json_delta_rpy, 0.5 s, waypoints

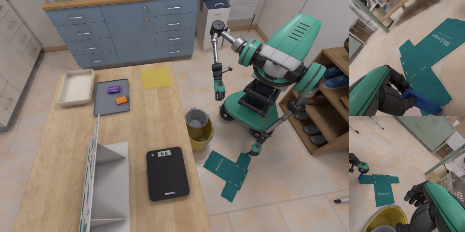R 445 -230 654, 0 0 -100, 58 82 0, 50, tips 15 14 124, 21 79 126, 4 79 126, -12 80 122, -27 82 110. L 406 217 122, 8 6 -99, -99 -11 -9, 8, tips 15 -34 124, 21 -57 126, 4 -57 125, -13 -50 122, -27 -53 109. Base. Camera 1303 62 1657, -41 -37 -83, -64 77 -2

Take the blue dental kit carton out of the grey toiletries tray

{"right": {"position": {"x": 0.0, "y": 0.1, "z": 0.0}, "thumb": {"thumb_x": 0.1, "thumb_y": -0.1, "thumb_z": 0.0}, "index": {"index_x": 0.0, "index_y": 0.1, "index_z": 0.0}, "ring": {"ring_x": 0.0, "ring_y": 0.2, "ring_z": 0.0}, "little": {"little_x": 0.4, "little_y": -0.8, "little_z": -0.1}}, "left": {"position": {"x": 0.3, "y": -1.1, "z": 0.4}, "rotation": {"roll": 0.0, "pitch": 0.1, "yaw": -2.8}, "grip": 0.00, "thumb": {"thumb_x": 0.7, "thumb_y": -10.2, "thumb_z": -2.9}, "index": {"index_x": -0.6, "index_y": 7.1, "index_z": -2.1}, "middle": {"middle_x": 0.0, "middle_y": 5.0, "middle_z": -2.0}, "ring": {"ring_x": 0.0, "ring_y": 0.1, "ring_z": 0.0}, "little": {"little_x": 0.1, "little_y": 0.0, "little_z": 0.0}}, "base": {"forward": 0.0, "left": -0.2, "turn_left": 0.0}}
